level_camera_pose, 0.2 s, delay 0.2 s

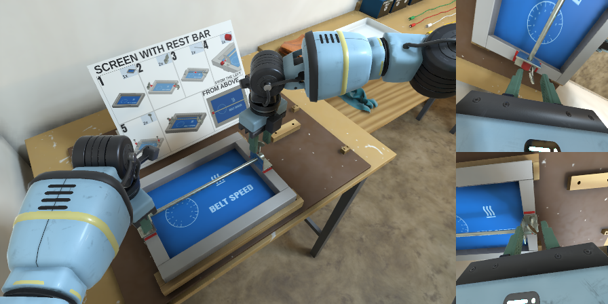R 73 546 484, 0 100 0, 75 0 66, 37. L -194 546 272, 0 100 0, 74 0 -67, 37. Base. Camera 1532, -1 77 64, 100 2 0
R518637371500600500575500566037 L451636318500600500574500433037 B500500500

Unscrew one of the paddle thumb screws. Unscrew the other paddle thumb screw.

R518636371500600500598500481037 L452636318500600500493500400037
